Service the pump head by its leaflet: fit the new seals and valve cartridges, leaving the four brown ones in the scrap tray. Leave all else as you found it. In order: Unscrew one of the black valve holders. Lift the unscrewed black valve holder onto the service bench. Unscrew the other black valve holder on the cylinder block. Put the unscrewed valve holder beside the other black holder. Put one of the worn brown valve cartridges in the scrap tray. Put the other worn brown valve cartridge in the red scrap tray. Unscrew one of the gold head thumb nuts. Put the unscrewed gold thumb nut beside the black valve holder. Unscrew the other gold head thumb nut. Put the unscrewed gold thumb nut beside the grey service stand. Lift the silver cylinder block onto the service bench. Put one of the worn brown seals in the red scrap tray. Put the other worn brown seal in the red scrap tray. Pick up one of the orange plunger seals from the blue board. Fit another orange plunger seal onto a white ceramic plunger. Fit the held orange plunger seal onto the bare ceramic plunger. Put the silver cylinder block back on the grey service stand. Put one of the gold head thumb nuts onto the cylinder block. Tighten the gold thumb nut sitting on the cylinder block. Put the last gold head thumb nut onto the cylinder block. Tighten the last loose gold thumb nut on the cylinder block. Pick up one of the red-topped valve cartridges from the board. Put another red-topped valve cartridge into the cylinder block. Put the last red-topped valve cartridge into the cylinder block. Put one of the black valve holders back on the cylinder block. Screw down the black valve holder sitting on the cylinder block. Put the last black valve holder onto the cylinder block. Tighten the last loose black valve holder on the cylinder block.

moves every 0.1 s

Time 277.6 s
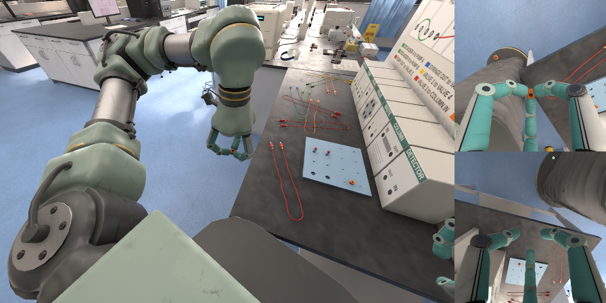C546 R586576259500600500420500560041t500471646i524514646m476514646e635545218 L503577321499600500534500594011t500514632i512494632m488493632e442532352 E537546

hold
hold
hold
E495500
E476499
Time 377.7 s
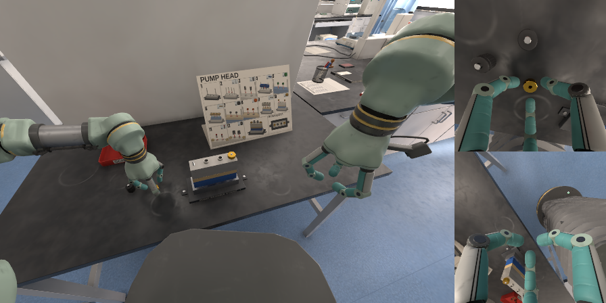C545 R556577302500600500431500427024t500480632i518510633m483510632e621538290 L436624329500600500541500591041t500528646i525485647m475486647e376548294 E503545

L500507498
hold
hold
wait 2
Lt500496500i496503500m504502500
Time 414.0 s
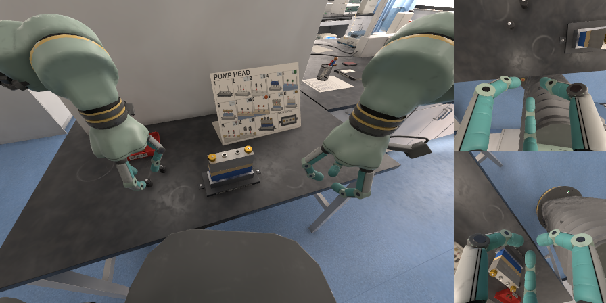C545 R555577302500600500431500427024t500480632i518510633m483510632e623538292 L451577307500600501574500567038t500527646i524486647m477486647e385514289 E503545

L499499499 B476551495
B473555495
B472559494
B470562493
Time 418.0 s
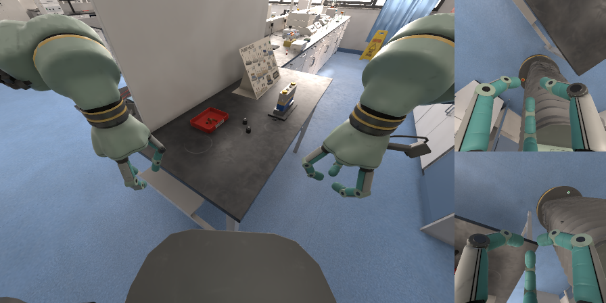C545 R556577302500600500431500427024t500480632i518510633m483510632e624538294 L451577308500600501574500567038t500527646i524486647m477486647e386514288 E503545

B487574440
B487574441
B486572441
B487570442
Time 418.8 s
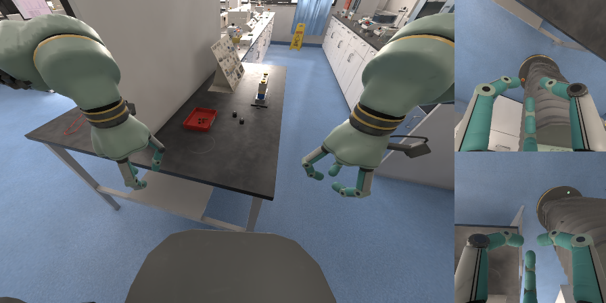C545 R556576302500600500431500427024t500480632i518510633m483510632e624538293 L452577308500600501574500567038t500527646i524486647m477486647e386514288 E503545

B489555455
B490551459
B491546462
B491541466
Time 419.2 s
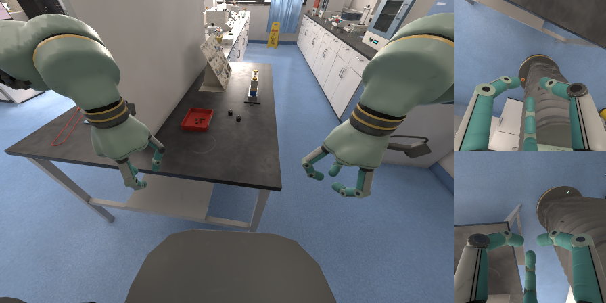C545 R556576302501600500431501427024t500480632i518510633m483510632e622538291 L452577308500600501574500567038t500527646i524486647m477486647e384514290 E503545

B492536470
B493531475
B495526479
B496520484
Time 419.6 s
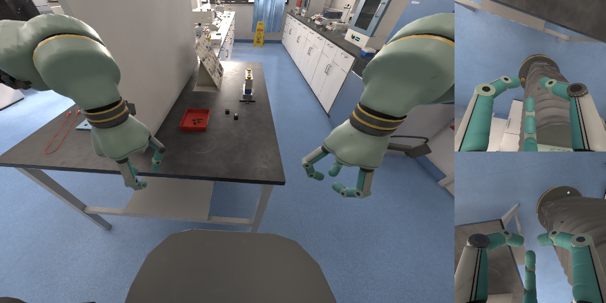C545 R556576302500600500431500427024t500480632i518510633m483510632e622538291 L452577308500600501574500567038t500527646i524486647m477486647e384514290 E503545

B497514488
B498508493
hold
hold
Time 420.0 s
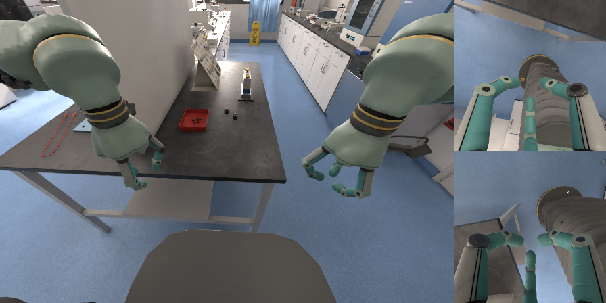C545 R556576302500600500431500427024t500480632i518510633m483510632e622538290 L452577307500600501574500567038t500527646i524486647m477486647e384514290 E503545

hold
hold
hold
hold
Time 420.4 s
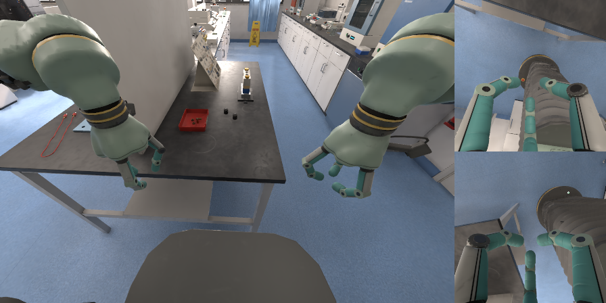C545 R555577302500600500431500427024t500480632i518510633m483510632e621538290 L451577307500600501574500567038t500527646i524486647m477486647e384514289 E503545

B500502499
B500507497
B501514495
B502521493
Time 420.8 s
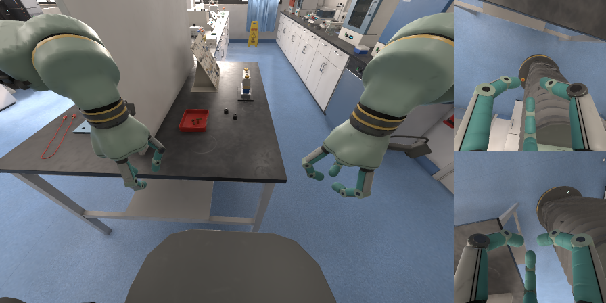C545 R555577302500600500431500427024t500480632i518510633m483510632e620538291 L451577307499600501574500567038t500527646i524486647m477486647e382514289 E503545

B502528491
B502534488
B503540486
B503545484
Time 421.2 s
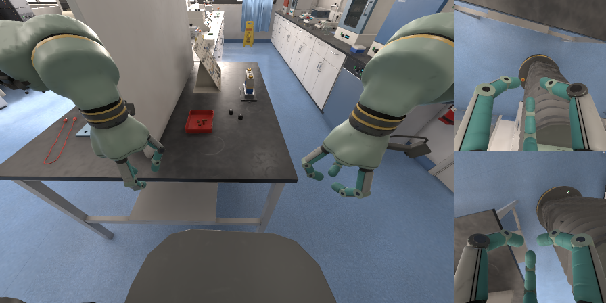C545 R555577302500600500431500427024t500480632i518510633m483510632e623538291 L451577307500600501574500567038t500527646i524486647m477486647e385514288 E503545

B503550482
B504555480
B505559478
B505563477
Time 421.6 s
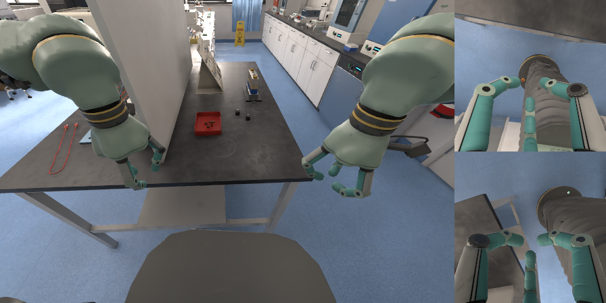C545 R555577302500600500431500427024t500480632i518510633m483510632e624538291 L451577308500600501574500567038t500527646i524486647m477486647e386514288 E503545

B505567476
B506569476
B506571475
B506572474
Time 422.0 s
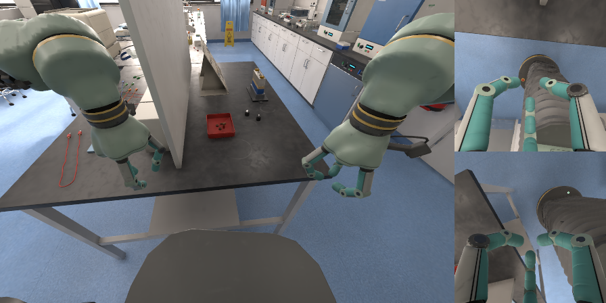C545 R555577302500600500431500427024t500480632i518510633m483510632e624538291 L451577307500600501574500567038t500527646i524486647m477486647e387514288 E503545

B506573473
B506573474
B506573474
B506572475
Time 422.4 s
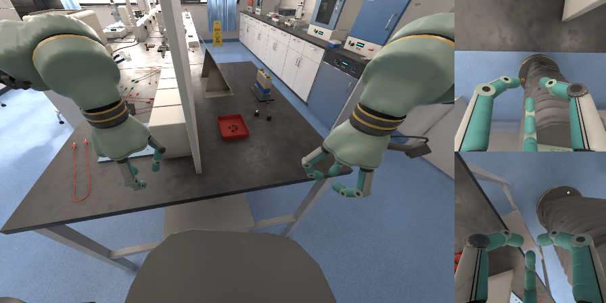C545 R556577302500600500431500427024t500480632i518510633m483510632e625538291 L451577308500600501574500567038t500527646i524486647m477486647e387514288 E503545

B505570475
B505568476
B505565477
B505561478
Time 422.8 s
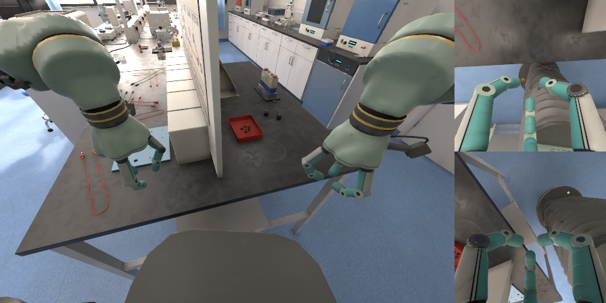C545 R556576302501600500431500427024t500480632i518510633m483510632e625538291 L452577307500600501574500567038t500527646i524486647m477486647e387514288 E503545

B504556480
B504552481
B503547483
B503542485
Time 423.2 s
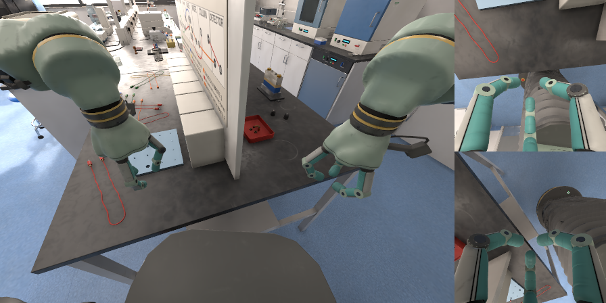C545 R556576302501600500431500427024t500480632i518510633m483510632e622538290 L452577307500600501574500567038t500527646i524486647m477486647e384514289 E503545

B503536487
B502529489
B501523492
B501517495
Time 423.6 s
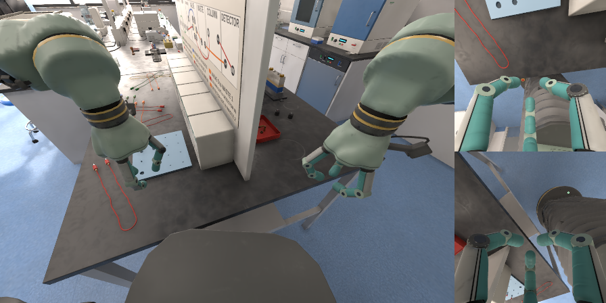C545 R556576302501600500431500427024t500480632i518510633m483510632e623538290 L452577307500600501574500567038t500527646i524486647m477486647e385514289 E503545

B501510497
hold
hold
hold
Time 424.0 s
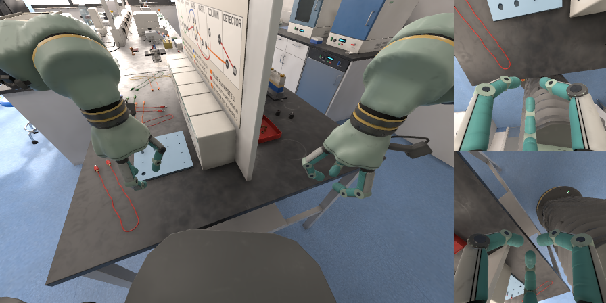C545 R556577302500600500431500427024t500480632i518510633m483510632e622538290 L452577307500600501574500567038t500527646i524486647m477486647e384514289 E503545

hold
hold
L496502505t500499500i499501500m502501500
L493505514t500495500i496503500m504503500
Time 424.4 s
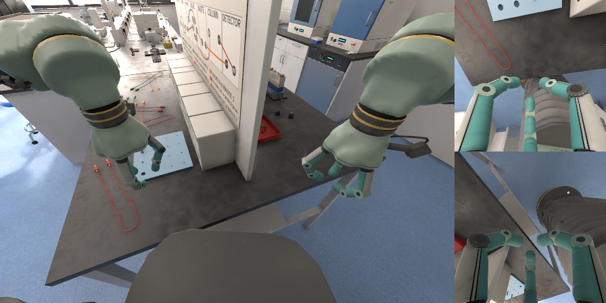C545 R556576302500600500431500427024t500480632i518510633m483510632e621538290 L451578308500600501574500567037t500526646i523487647m478487647e384514289 E503545

L487512527m504503500
L483518538t500495500i496503500m505503500
L477526550t500499499i498501499m503501499
L474531559t500495498i493504497m507504497
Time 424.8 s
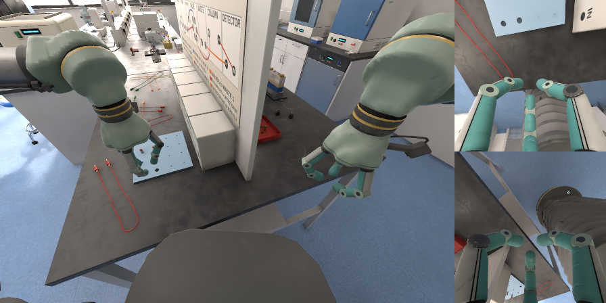C545 R555577302500600500431500427024t500480632i518510633m483510632e621538290 L446584321500600500574500567026t500521646i519489646m482490646e382519291 E503545

L471533564t500499500i498501499m502501499
L469534565t500495499i494503498m506503498
L468536566t500494498i492504497m508505497
L467537567t500501501i501499502m497499502
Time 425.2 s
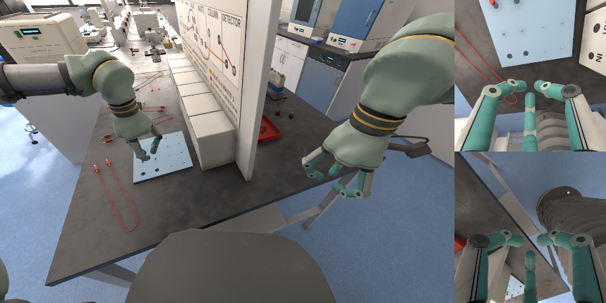C545 R556577302500600500431500427024t500480632i518510633m483510632e621538290 L437594339500600500574500567015t500517645i513492644m488493644e383526295 E503545

L467537569
L468536570
L471534567m497498501
L475531561
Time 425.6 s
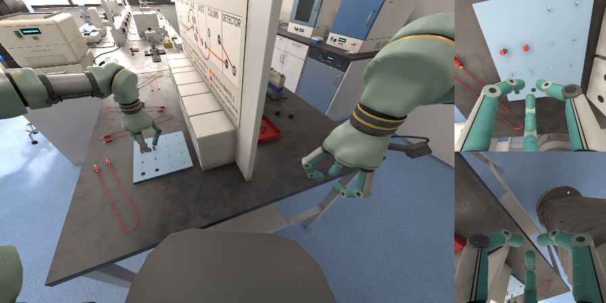C545 R556576302500600500431500427024t500480632i518510633m483510632e621538290 L426607364500600499574500567023t500520647i516490647m483491647e389534304 E503545

L481526547
L486520534
L492512519
L497505509
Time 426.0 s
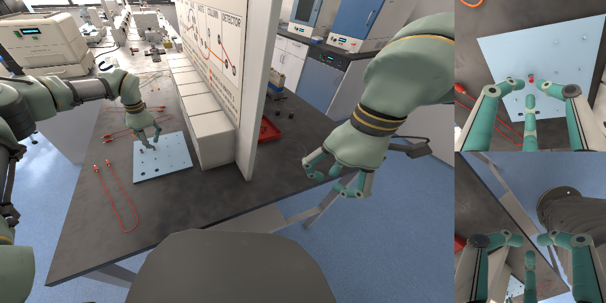C545 R555577302500600500431500427024t500480632i518510633m483510632e621538290 L421614375500600500574500567023t500520647i517490647m483490647e396540310 E503545

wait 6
L501499499
hold
hold
L502501499
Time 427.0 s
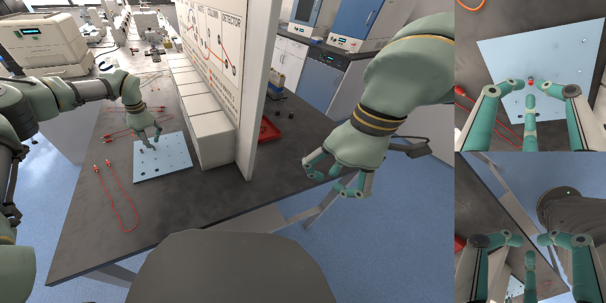C545 R556576302500600500431500427024t500480632i518510633m483510632e621538290 L421615376500600501574500567023t500520647i517490647m483490647e397540311 E503545

L503505499
L503509499
L503512499
L502512499
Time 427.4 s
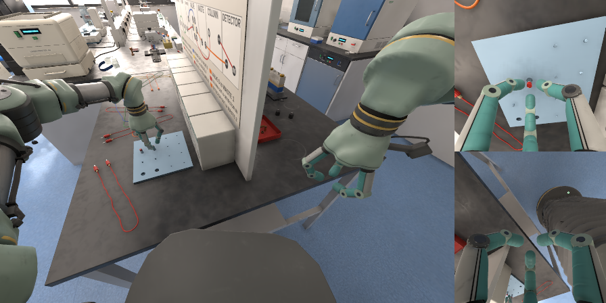C545 R556576302500600500431500427024t500480632i518510633m483510632e621538290 L422617376500600500574500567023t500520647i517490647m483490647e397542311 E503545

L501512500
L500510499
L500508499
hold
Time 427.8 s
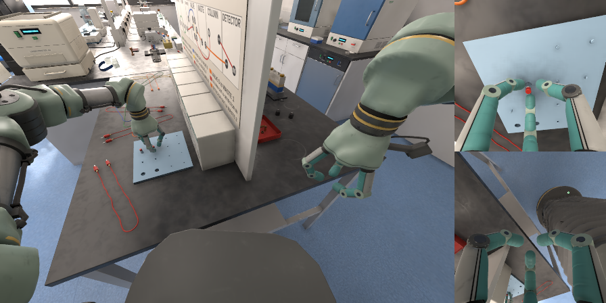C545 R556576302500600500431500427024t500480632i518510633m483510632e621538290 L422621376500600500574500567023t500520647i517490647m483490647e397544312 E503545

hold
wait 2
L499499498
L498499498
hold
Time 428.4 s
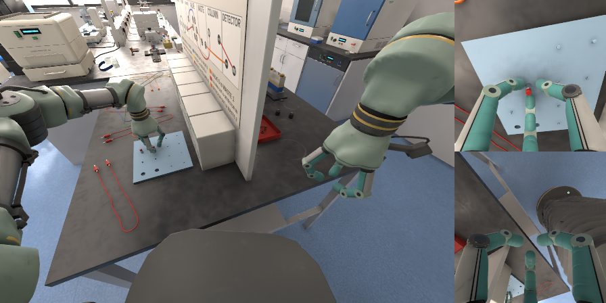C545 R555576302500600500431500427024t500480632i518510633m483510632e621538290 L422622376500600501574500567023t500520647i517490647m483490647e397545312 E503545

hold
hold
hold
Lt500495500i495503500m505502500
hold
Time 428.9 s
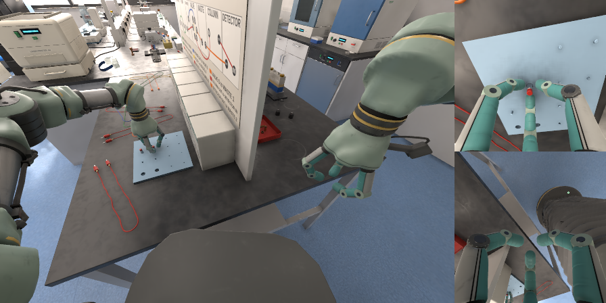C545 R555576302500600500431500427024t500480632i518510633m483510632e621538290 L421622376500600501574500567019t500518647i515491647m484491647e397545312 E503545

Lt500495500m505503500
Lt500495500i495503500m505503500
Lt500495500i495503500m505503500
Lt500495500i495503500m505503500
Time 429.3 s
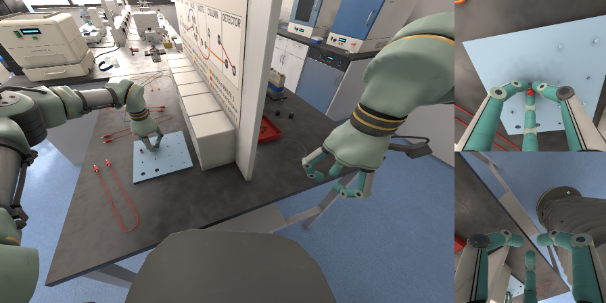C545 R556576302500600500431500427024t500480632i518510633m483510632e621538290 L421622376500600501574500567008t500512647i510494648m489494647e397545312 E503545

Li499501499m501501499
Lt500497498i495503497m505503497
Lt500494496i490506494m509506494
Lt500492495i487507492m512507492
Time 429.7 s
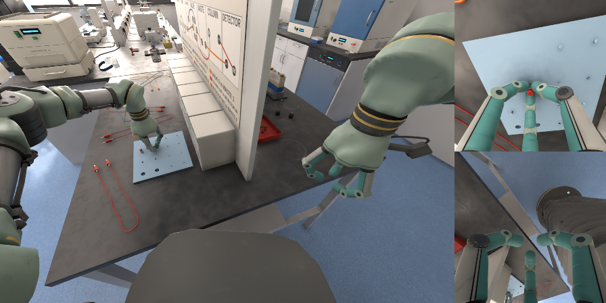C545 R556576302500600500431500427024t500480632i518510633m483510632e621538290 L421622376500600501574500567006t500511646i509495647m490494647e397545312 E503545

Li488507493m512507493
hold
Lm511506494
hold
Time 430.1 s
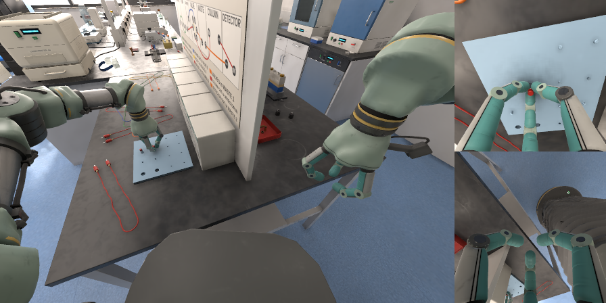C545 R556576302500600500431500427024t500480632i518510633m483510632e621538290 L421622376500600501574500567005t500511646i509495647m491495646e397545312 E503545

hold
L500497499
L500495499
L500492499
L500489499
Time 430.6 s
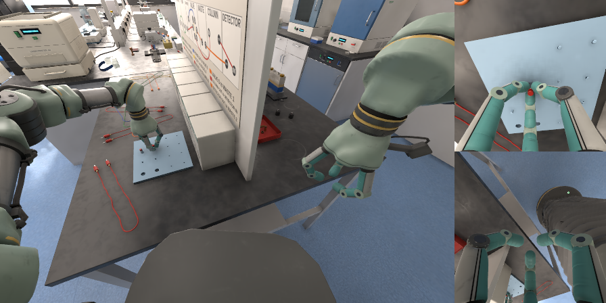C545 R556576302500600500431500427024t500480632i518510633m483510632e621538290 L421621376500600501574500567005t500511646i509495647m491495646e397544312 E503545

L500485499
L500482498
L500481498
L500482498
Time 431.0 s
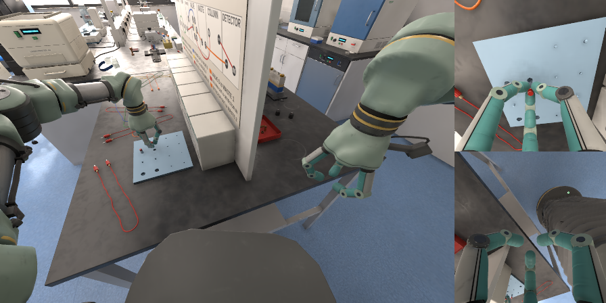C545 R555576302500600500431500427024t500480632i518510633m483510632e621538290 L421616376500600501574500567005t500511646i509495647m491495646e397542311 E503545

L500486499
hold
hold
hold
hold
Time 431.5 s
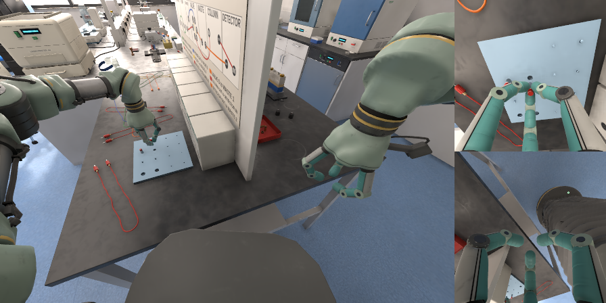C545 R556576302500600500431500427024t500480632i518510633m483510632e621538290 L421613376500600501574500567005t500511646i509495647m491495646e397540311 E503545

L501492497e504493501
L503485493500498500500e501489498
L509478481500495500500
L515476467500491500500
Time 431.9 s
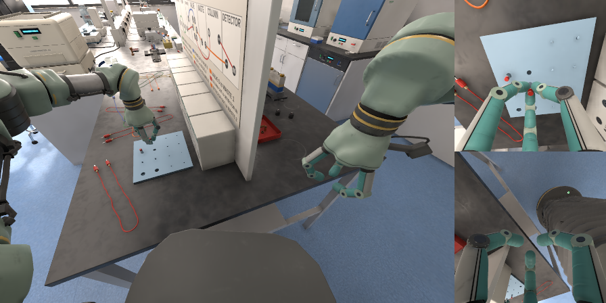C545 R555576302500600500431500427024t500480632i518510633m483510632e621538290 L423609373500600501572500569005t500511646i509495647m491495646e396537310 E503545

L521472451500487500500
L525469440500484500500
L530466433500481500500
L532465429500480500500
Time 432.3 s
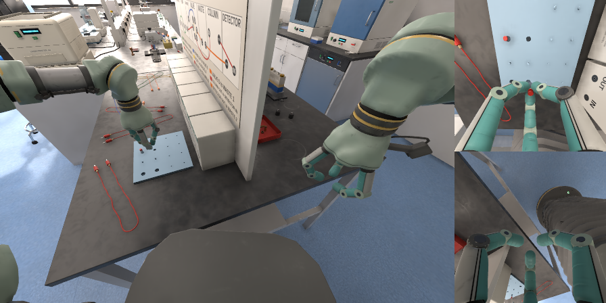C545 R556576302500600500431500427024t500480632i518510633m483510632e622538290 L431600355500600501559499581005t500511646i509495647m491495646e388530302 E503545

L533465428499480500500
L533465428499480500500
L532465428499480500500
L530465428499480500500
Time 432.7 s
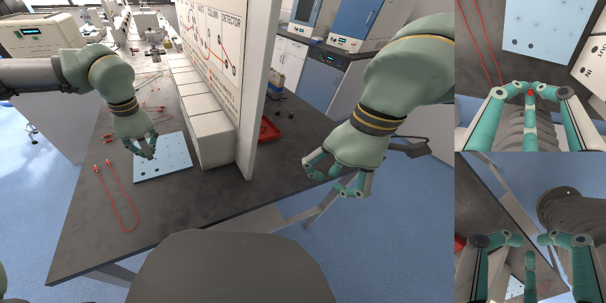C545 R556577302500600500431500427024t500480632i518510633m483510632e621538290 L442589333499600501540499592005t500511646i509495647m491494646e383524294 E503545

L528466431499481500500
L526469436499482500500e503480492
L523475445499485500500
L519481456499488500500
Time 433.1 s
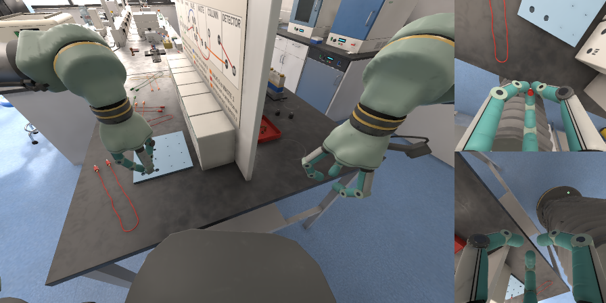C545 R556577302500600500431500427024t500480632i518510633m483510632e621538290 L450580313499600501522499598005t500511646i509495647m491494646e383518291 E503545

L512488472
hold
L502497494
hold
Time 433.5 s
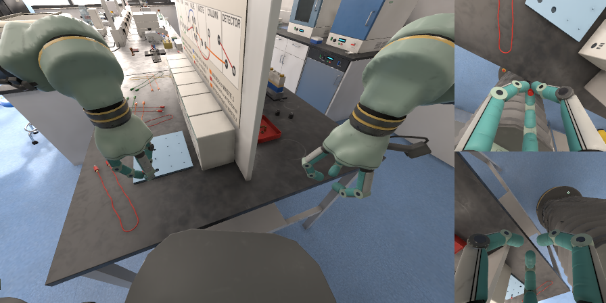C545 R555577302500600500431500427024t500480632i518510633m483510632e621538290 L452578308499600501517499599005t500511646i509495647m491494646e384516291 E503545

L500499498499500499500t500492496i489506494m510507494
hold
hold
B499503502
